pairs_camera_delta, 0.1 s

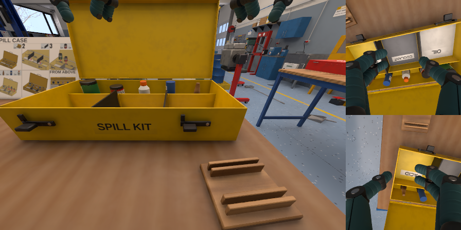R 148 -174 189, 0 87 50, -97 13 -22, 40, tips 0 -29 146, 12 28 146, -12 28 146. L -149 -175 190, 1 87 50, -97 -12 23, 55, tips 0 37 145, 12 -36 146, -12 -35 146. Base. Head 0 30. Camera 1066, 0 -87 -50

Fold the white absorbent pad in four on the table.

R: position x=+0 y=+0 z=+1 grip=+1 thumb thumb_x=+0 thumb_y=+0 thumb_z=-1 index index_x=+0 index_y=+0 index_z=+0 middle middle_x=+0 middle_y=+0 middle_z=+0 | L: position x=-1 y=+0 z=+1 rotation rx=-0.1 ry=+0.0 rz=+0.0 grip=+1 thumb thumb_x=+0 thumb_y=+0 thumb_z=+0 index index_x=+0 index_y=+0 index_z=+0 middle middle_x=+0 middle_y=+0 middle_z=+0 | base forward=-1 left=+12 turn_left=+0.0
